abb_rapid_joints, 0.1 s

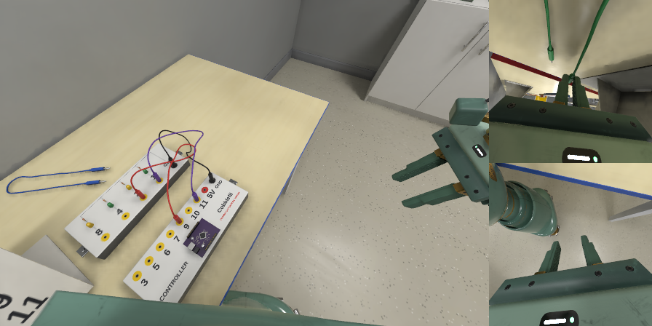R joints 67 80 -42 136 138 -104 -2, 367 -261 184, 0 35 -94, 100 0 0, 40. L joints 55 107 -96 73 126 -98 -3, 41 729 56, -70 -3 -71, 5 -100 0, 9. Torso joints 215. Base. Head 5 56. Camera 193 6 486, 56 5 -83, 9 -100 0
T_ROB_R: MoveAbsJ [66.7,79.6,-41.6,136.2,138.3,-103.8,-2.0], vmax, fine, tool0;
T_ROB_R: g_MoveTo 40.1;
T_ROB_L: MoveAbsJ [54.6,107.0,-95.7,72.6,125.9,-97.9,-3.2], vmax, fine, tool0;
T_ROB_L: g_MoveTo 9.2;
Set_torso [215.0];
Set_base [0.0,0.0,0.0];
Set_head [5.0,56.0];

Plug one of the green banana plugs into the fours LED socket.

T_ROB_R: MoveAbsJ [66.6,79.6,-41.5,136.2,138.3,-103.7,-2.1], vmax, fine, tool0;
T_ROB_L: MoveAbsJ [54.8,114.1,-90.8,77.2,128.5,-101.3,-3.0], vmax, fine, tool0;
T_ROB_L: g_MoveTo 0.2;
Set_base [0.0,0.1,0.0];
